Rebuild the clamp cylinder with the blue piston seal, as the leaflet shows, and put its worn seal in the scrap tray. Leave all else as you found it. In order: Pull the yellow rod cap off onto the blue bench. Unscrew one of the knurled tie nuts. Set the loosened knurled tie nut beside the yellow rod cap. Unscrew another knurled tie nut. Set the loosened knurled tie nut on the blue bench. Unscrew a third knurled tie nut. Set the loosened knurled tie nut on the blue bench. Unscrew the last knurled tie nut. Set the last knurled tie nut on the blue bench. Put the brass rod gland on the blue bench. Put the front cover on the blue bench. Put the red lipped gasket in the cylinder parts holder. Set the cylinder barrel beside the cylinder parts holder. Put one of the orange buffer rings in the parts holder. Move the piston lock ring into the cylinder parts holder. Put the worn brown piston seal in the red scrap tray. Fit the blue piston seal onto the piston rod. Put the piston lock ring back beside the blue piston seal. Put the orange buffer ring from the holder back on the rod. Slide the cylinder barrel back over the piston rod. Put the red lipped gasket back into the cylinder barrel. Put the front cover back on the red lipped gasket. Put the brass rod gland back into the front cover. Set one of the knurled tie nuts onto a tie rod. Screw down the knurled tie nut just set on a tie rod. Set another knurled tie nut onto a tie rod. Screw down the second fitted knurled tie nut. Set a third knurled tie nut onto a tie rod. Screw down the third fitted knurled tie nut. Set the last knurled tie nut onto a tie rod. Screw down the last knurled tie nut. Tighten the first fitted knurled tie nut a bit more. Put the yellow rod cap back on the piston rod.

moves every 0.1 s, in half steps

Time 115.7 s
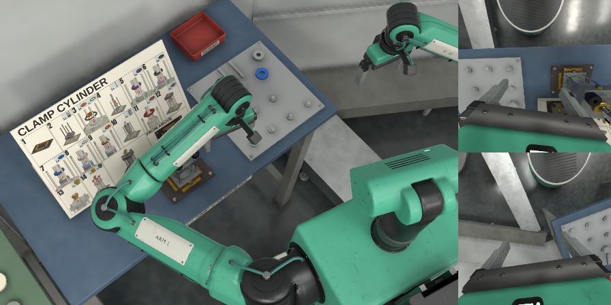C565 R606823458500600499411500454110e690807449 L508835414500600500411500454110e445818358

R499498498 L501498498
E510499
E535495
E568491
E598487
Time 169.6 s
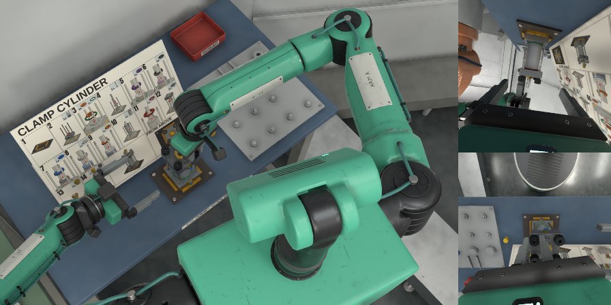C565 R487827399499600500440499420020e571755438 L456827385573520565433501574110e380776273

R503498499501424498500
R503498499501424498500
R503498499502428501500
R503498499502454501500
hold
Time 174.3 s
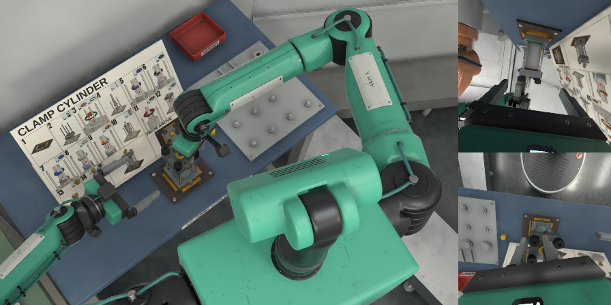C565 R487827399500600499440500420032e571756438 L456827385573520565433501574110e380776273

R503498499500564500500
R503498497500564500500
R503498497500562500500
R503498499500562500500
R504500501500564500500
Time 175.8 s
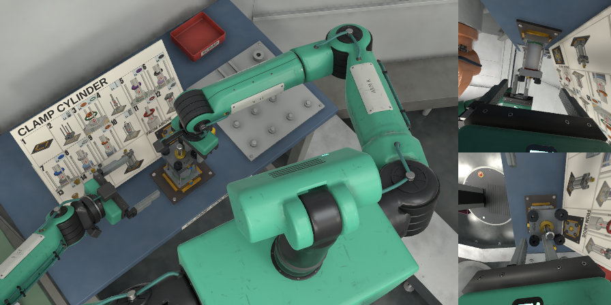C565 R487827400499600500432499573032e573767436 L456827385573520565433501574110e380776273

R503498499500564500500
R503498499500562500500
R503498499500562500500
R503498499500562500500
R503498499500564500500
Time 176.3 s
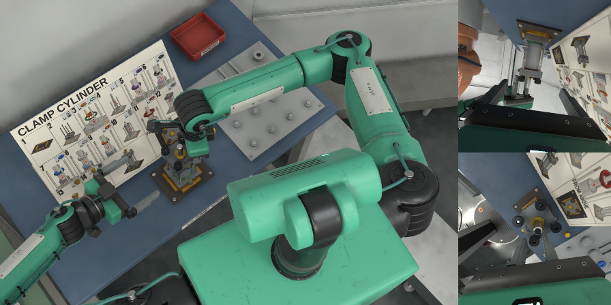C565 R487827400499600500483500598032e574771435 L456827385573520565433501574110e380776273

R503500499500554500500
R503500499502530501500
R503498499
hold
hold
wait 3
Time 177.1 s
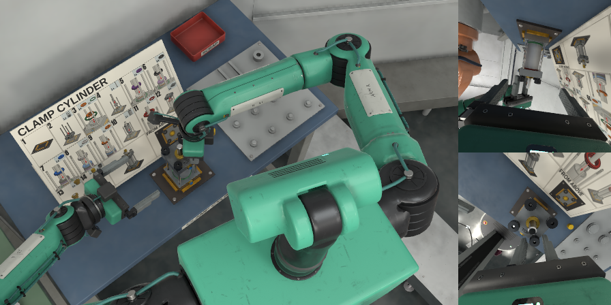C565 R487827400499600501502499600032e574772434 L456827385573520565433501574110e380776273

R503498499500500500493
hold
R503498499500500500493
hold
R503498499500500500493
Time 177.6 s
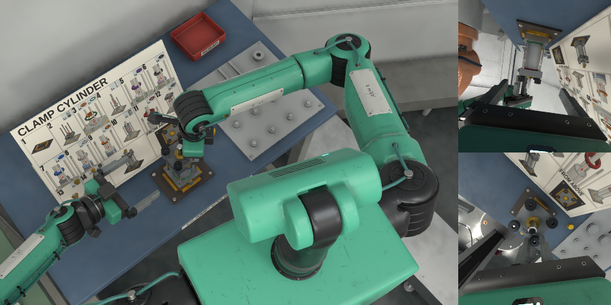C565 R487827400499600501502499600021e574772434 L456827385573520565433501574110e380776273

hold
hold
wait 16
R503498499499488502500
R503498499499456502500
R503498499500430500500
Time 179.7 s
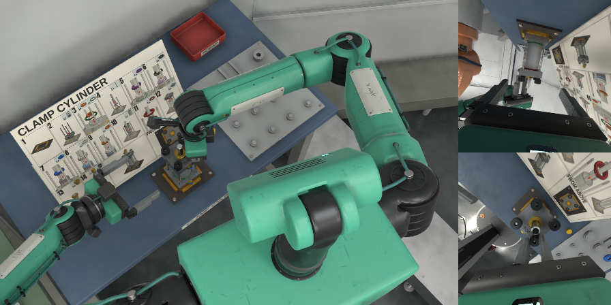C565 R487827400499600501481499598020e574772434 L456827385573520565433501574110e380776273

R503498499500420500500
R503498499500418500500
R503498499500418500500
R503498499500418500500
R503498499500418500500
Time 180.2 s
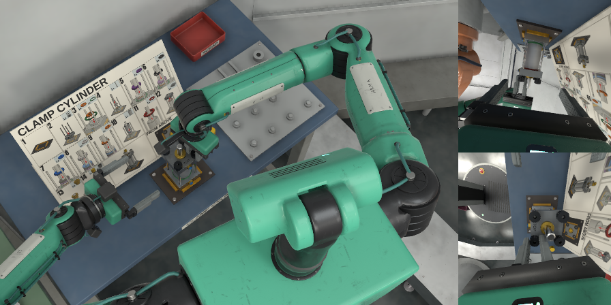C565 R487827399499600500419499559020e573766436 L456827385573520565433501574110e380776273

R503498499502418501500
R503498499502418501500
R503498499500418500500
R503498499500416500500
R503498499500418500500
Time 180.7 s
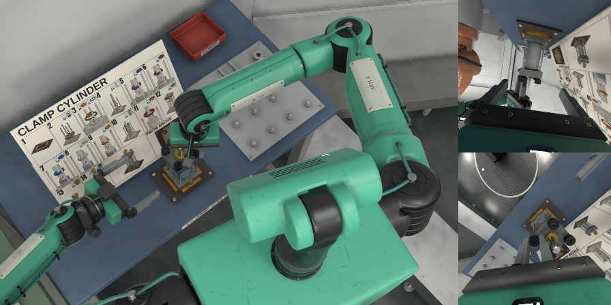C565 R487827399499600499401499487020e572762437 L456827385573520565433501574110e380776273

R503498499502418501500
R503498499502418501500
R503498499500430500500
R503498499500460500500
hold
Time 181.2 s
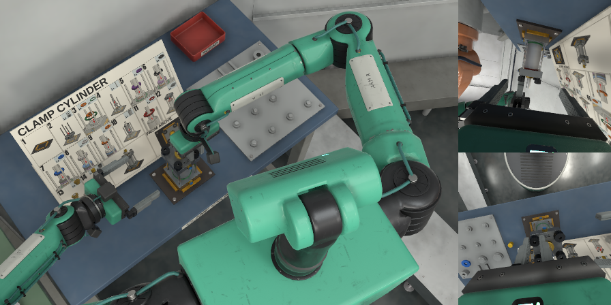C565 R487827399499600499422499437020e572758437 L456827385573520565433501574110e380776273

hold
R503498499500500500500
hold
hold
R505496497
hold
R503498499
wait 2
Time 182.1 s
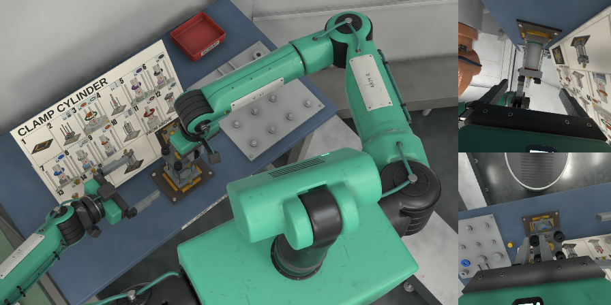C565 R487827399499600499423499437020e572758437 L456827385573520565433501574110e380776273

hold
hold
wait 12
R503498499500500500514
R503498499500500500512
hold
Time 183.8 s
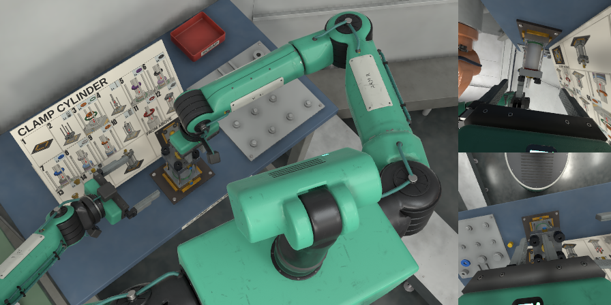C565 R487827399500600499423499437032e572758437 L456827385573520565433501574110e380776273

hold
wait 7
R503490499500516500495
R503482499500532500500
R503482499500538500500
R503488499499538502500
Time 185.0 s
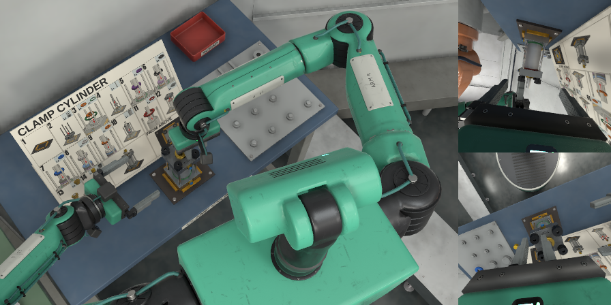C565 R487824399500600499411499455027e572758437 L456827385573520565433501574110e380776273

R504492499499540502500
R504496499500540500500
R504496501500538500500
R502496501500538500500
R502498501500538500500
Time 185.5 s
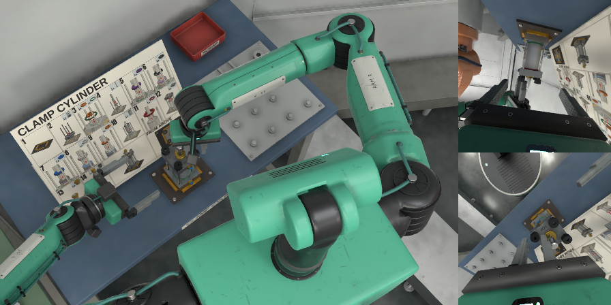C565 R487823399499600499401499490027e573759437 L456827385573520565433501574110e380776273

R503498499500538500500
R503498499500538500500
R504498499500538500500
R502500501500540500500
R502500501500540500500
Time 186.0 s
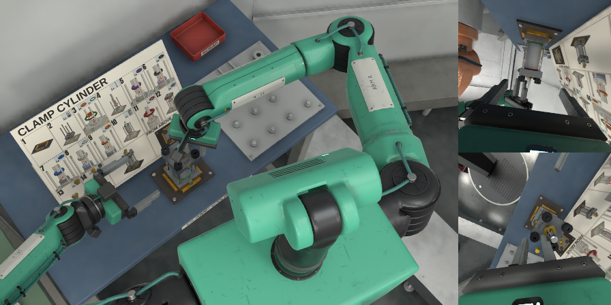C565 R487823400499600499403499525027e573761437 L456827385573520565433501574110e380776273

R503498499499538502500
R504498499499538502500
R504498499500538500500
R503500497500538500500
R503498497500538500500
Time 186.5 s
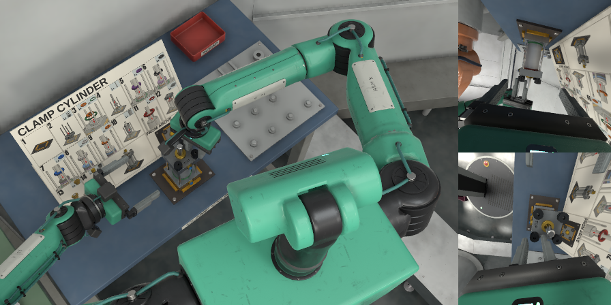C565 R488823400498600499418499557027e574764436 L456827385573520565433501574110e380776273

R503498499500542500500
R503498499500562500500
R501500498500584500500
R503500499500600500500
R503500499500610500500
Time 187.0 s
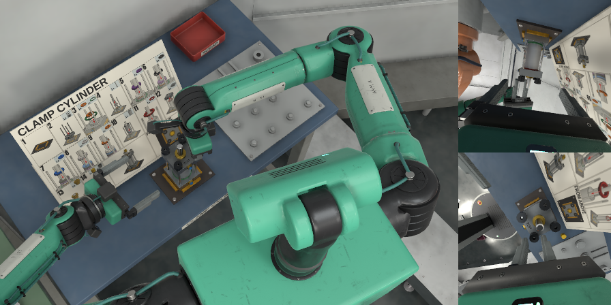C565 R487823400499600500475499597027e574768435 L456827385573520565433501574110e380776273

R503500499499614502500
R503500499499614502500
R503500499498614499500e503522492
R503500499498608499500
R503504499500584500500
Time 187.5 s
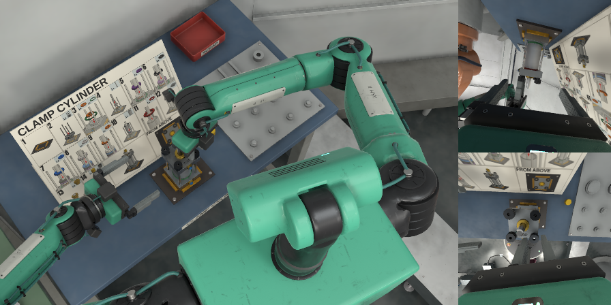C565 R488824400499600500568501573027e575775433 L456827385573520565433501574110e380776273

R503510499500556500500
R503514499500540500500
R504514501500534500500
R504510501500522500500
hold
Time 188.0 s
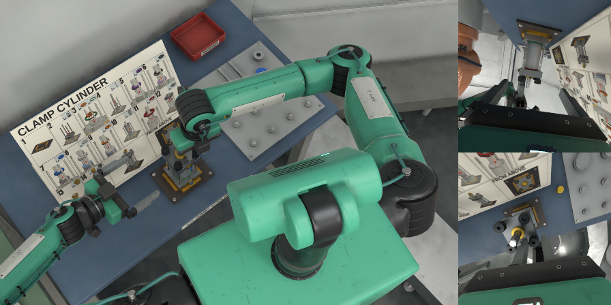C565 R488827400499600500587500549027e575779431 L456827385573520565433501574110e380776273

hold
hold
R503498499502500501487
hold
hold
hold
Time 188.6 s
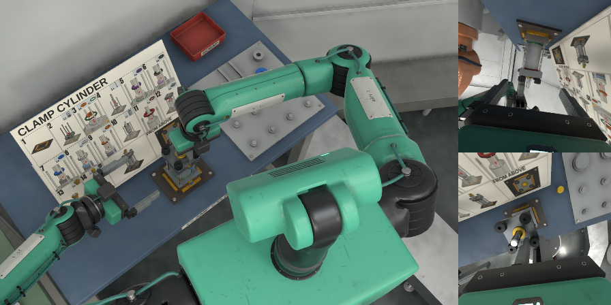C565 R488827400499600501587500549020e575779431 L456827385573520566433501574110e380776273

R504498499500482500500
R504498499500454500492
R504498499500424500500
R506498500500400500500
R506498500500388500500
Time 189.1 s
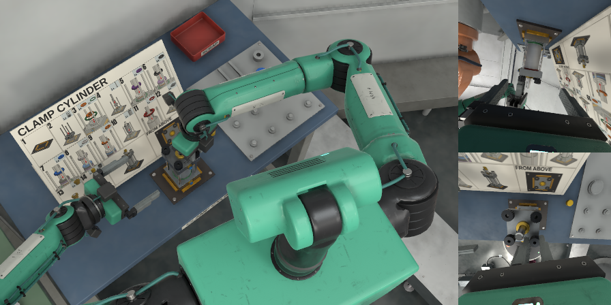C565 R487827400498600501554500584020e575775433 L456827385573520565433501574110e380776273

R504498499502384501500
R505498497503384499500
R505498497503384499500
R505498497503386499500
R505498497500390500500
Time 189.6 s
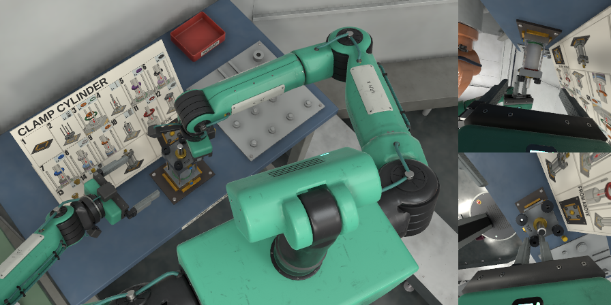C565 R487827399498600500454499589020e574768435 L456827385573520565433501574110e380776273

R504498499500416500500
R504496499500456500500
hold
hold
R504494499500500500515
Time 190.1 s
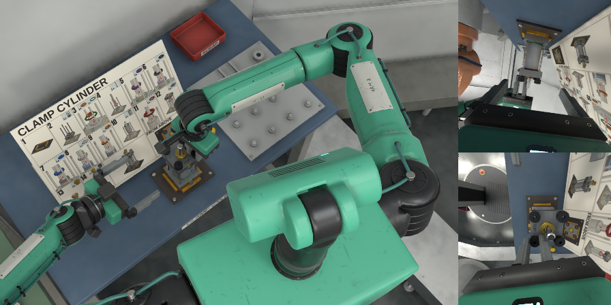C565 R487827399498600499424499565020e574765436 L456827385573520565433501574110e380776273

R504494499500500500507
hold
hold
R503500499500502500500
R503502499500512500500
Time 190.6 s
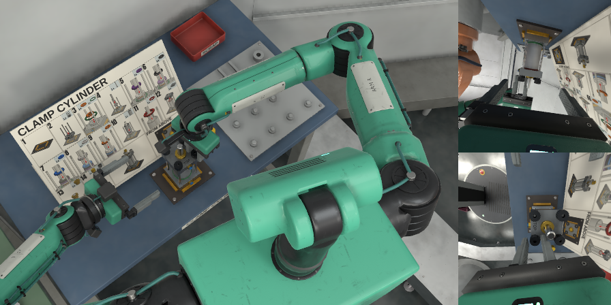C565 R488827399499600499425499566027e574765436 L456827385573520565433501574110e380776273

R501502498500526500500
R501500498500550500500
R503498499500574500500
R503498499500596500500
R502498501500608500500
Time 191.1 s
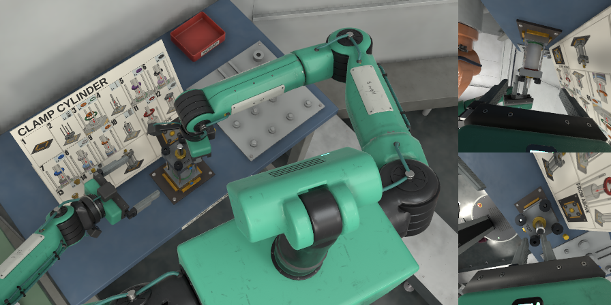C565 R487827399499600500479500598027e574769435 L456827385573520565433501574110e380776273

R502500501500614500500
R504500499500614500500
R504498499500614500500
R503498499500610500500e503524492
R503498499500594500500
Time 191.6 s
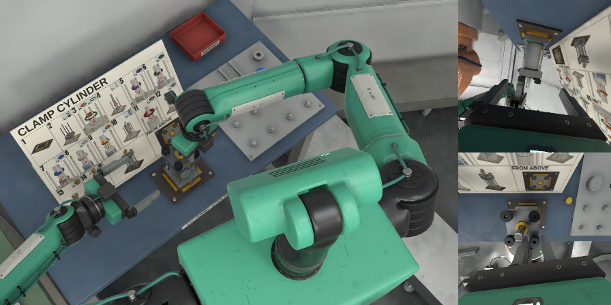C565 R488827400499600501572500569027e575777432 L456827385573520565433501574110e380776273

R503498499500572500500
R503498499500542500500
hold
hold
R503498499499500502487
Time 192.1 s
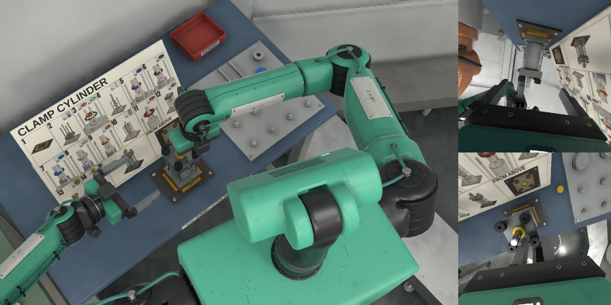C565 R488827400499600501587500549025e575779432 L456827385573520565433501574110e380776273

hold
hold
hold
R504498499500494500492
R504498499500468500500
R504498499502438501500
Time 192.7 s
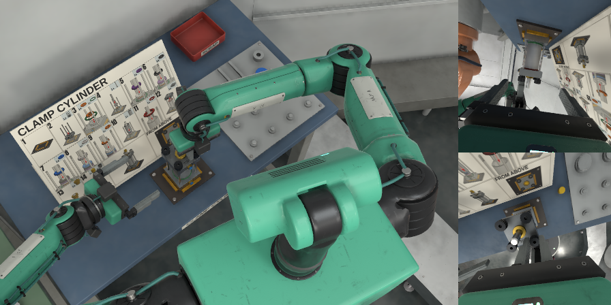C565 R488827400499600500583501556019e575778432 L456827385573520565433501574110e380776273

R504498499502410501500
R504498499502394501500
R504498499503388499500
R504500499503386499500
R504500499501386498500
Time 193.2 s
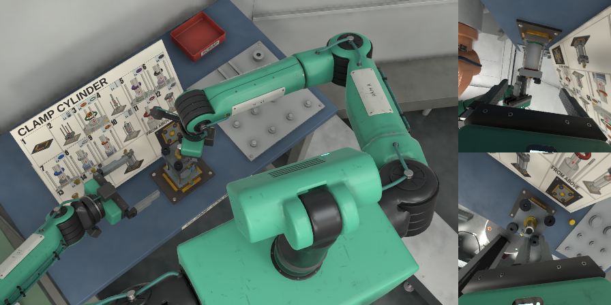C565 R487827400498600500504500600019e574771434 L456827385573520565433501574110e380776273

R504500499500386500500
R503500499502388501500
R503500499502398501515
R503500499502438501508
R503500499500476500500
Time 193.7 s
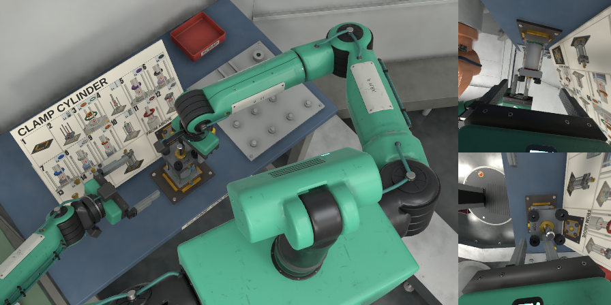C565 R487827399498600500425499567031e574765436 L456827385573520565433501574110e380776273

R503498499
R503498499500506500500
R503498499500532500500
R503498499500562500500
R503498499500590500500
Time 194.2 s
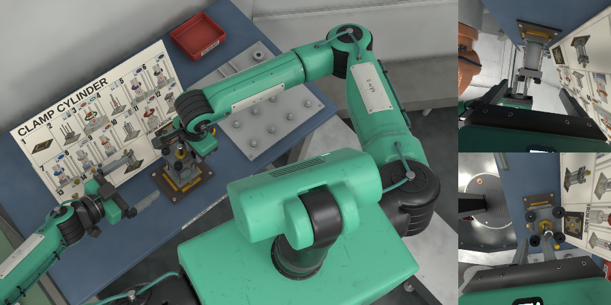C565 R487827399499600500441500580027e574767436 L456827385573520565433501574110e380776273

R503498499500606500500
R502498501499612502500
R504498501500614500500
R504500499500614500500e503524492
R503500499500614500500e501524492
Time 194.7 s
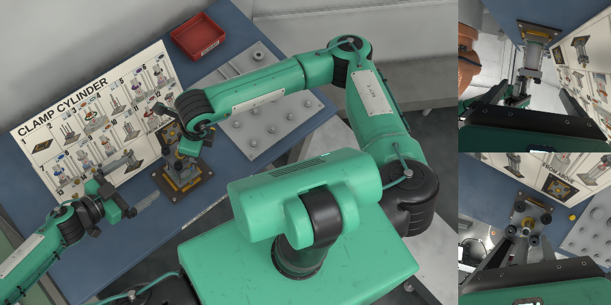C565 R488827400499600500536500593027e575774434 L456827385573520565433501574110e380776273

R503500499500612500500
R503498499500600500500
R503498499500562500500
R503498499500524500500
hold
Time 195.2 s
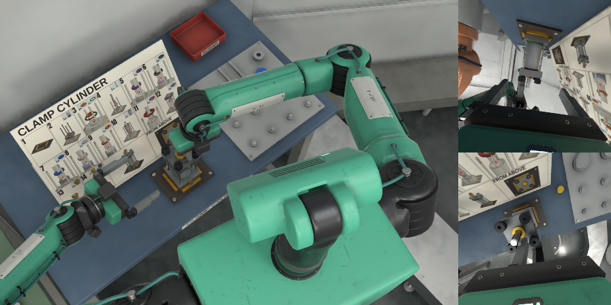C565 R488827400499600501587500548027e575779432 L456827385573520565433501574110e380776273

R502498501500500500486
hold
hold
hold
R503498499499494502492
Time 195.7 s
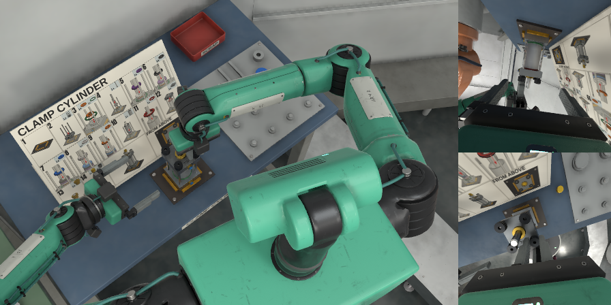C565 R488827400500600501587500549020e575779432 L456827385573520565433501574110e380776273

R504498499499468502500
R504498499500438500500
R504498499502410501500
R504498499502394501500
R504498499502386501500
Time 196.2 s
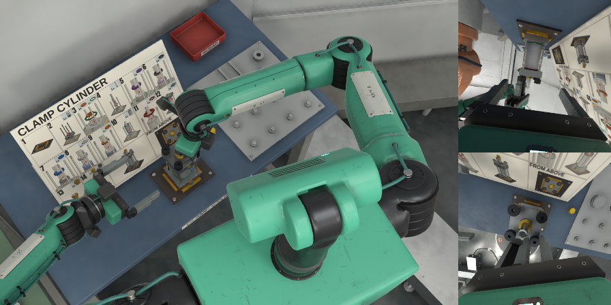C565 R487827400498600500535500594020e575774433 L456827385573520565433501574110e380776273

R504498499502386501500
R504498499502386501500
R504498499503386499500
R504498499503388499500
R504498499502400501500
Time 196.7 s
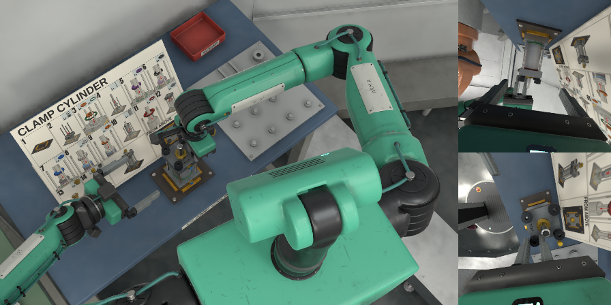C565 R487827399498600500438499579020e574767436 L456827385573520565433501574110e380776273

R504494499500436500500
R504492499
R504490499
hold
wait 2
R503498499500500500500
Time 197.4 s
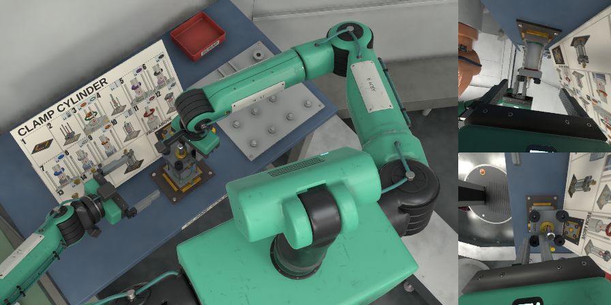C565 R487827400499600499424500565020e574765436 L456827385573520565433501574110e380776273

hold
hold
R504498499
R503498499
hold
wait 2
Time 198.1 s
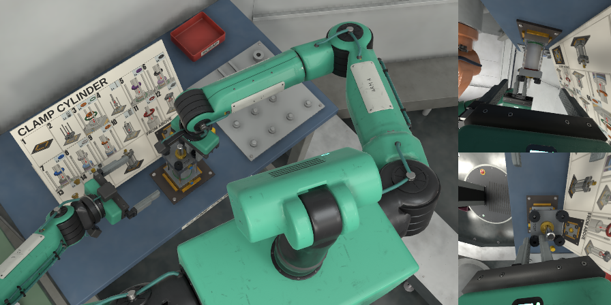C565 R487827399499600499424500565020e573765436 L456827385573520565433501574110e380776273

R502498501500500500514
R502498501500500500507
hold
hold
R504500499500502500500
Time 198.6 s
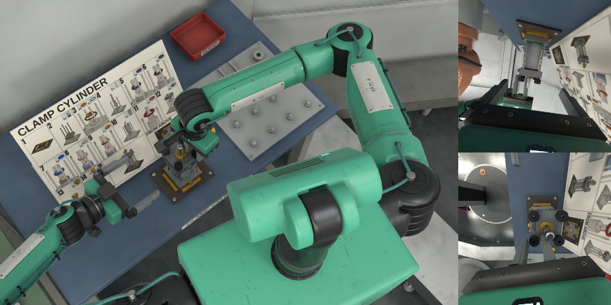C565 R487827400499600499424500565027e573765436 L456827385573520565433501574110e380776273

R505498497502514501500
R505496497502530501500
R503496499500552500500
R503498499500576500500
R503500499500596500500
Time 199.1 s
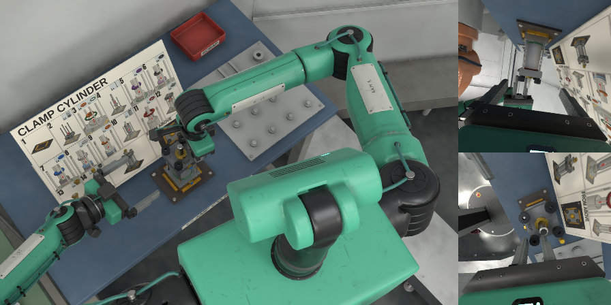C565 R488826400499600500461499592027e574767435 L456827385573520565433501574110e380776273

R503500499499608502500
R504500499499614502500
R505498497498616499500
R503498499498614499500
R501498498500610500500
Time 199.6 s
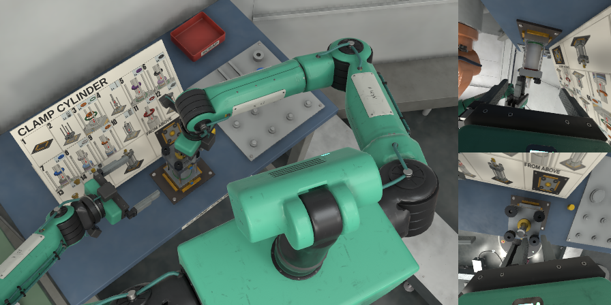C565 R488827400499600500559501580027e575775433 L456827385573520565433501574110e380776273

R503498499500594500500
R502498501500570500500
R504498499500538500500
R503498499
hold
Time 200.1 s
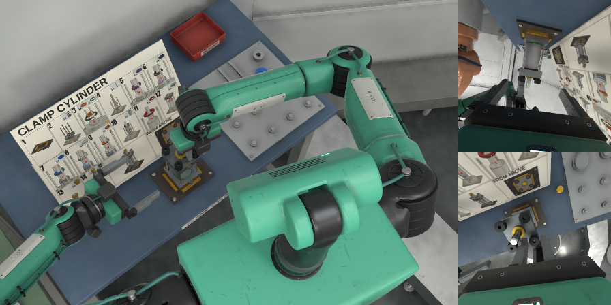C565 R488826400499600501587501549027e575780431 L456827385573520565433501574110e380776273

R503498499500500500487
R503498499
hold
hold
R504498499500492500492
R504498499500466500500
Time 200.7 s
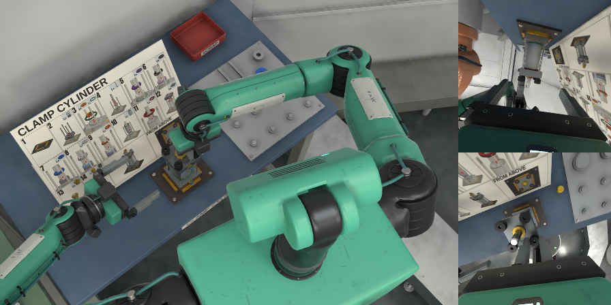C565 R488826400499600501586500550020e575780431 L456827385573520565433501574110e380776273

R504500499500436500500
R504500501502408501500
R502500501502392501500
R503500499502386501500
R503500499502386501500
